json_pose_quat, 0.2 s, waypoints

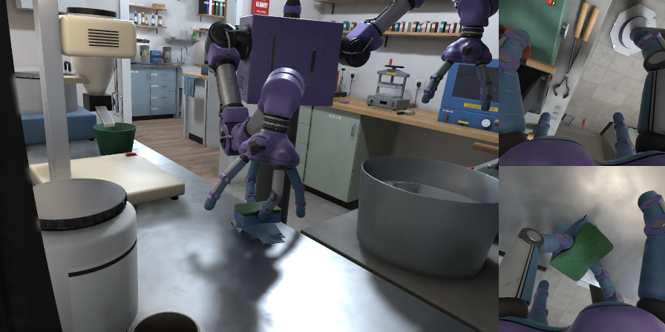R 654 -282 61, 12 -17 -98, -99 -12 -10, 43, tips 0 -32 177, 115 0 177, 0 30 177, -115 0 177. L 444 406 299, 0 0 -100, 0 -100 0, 195, tips 0 110 179, 110 0 179, 0 -110 179, -110 0 179. Camera 1398 -534 414, -91 27 -31, 27 96 7
{"right": {"position": [0.654, -0.282, 0.061], "rotation": [0.024, 0.740, -0.665, 0.102], "gripper": 0.043, "thumb": [0.000, -0.032, 0.177], "index": [0.115, 0.000, 0.177], "middle": [0.000, 0.030, 0.177], "ring": [-0.115, 0.000, 0.177]}, "left": {"position": [0.444, 0.406, 0.299], "rotation": [0.000, -1.000, 0.000, 0.000], "gripper": 0.195, "thumb": [0.000, 0.110, 0.179], "index": [0.110, 0.000, 0.179], "middle": [0.000, -0.110, 0.179], "ring": [-0.110, 0.000, 0.179]}}

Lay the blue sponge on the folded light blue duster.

{"right": {"position": [0.654, -0.282, 0.041], "rotation": [0.043, 0.743, -0.664, 0.080], "gripper": 0.028, "thumb": [0.000, -0.029, 0.176], "middle": [0.000, 0.023, 0.174]}}
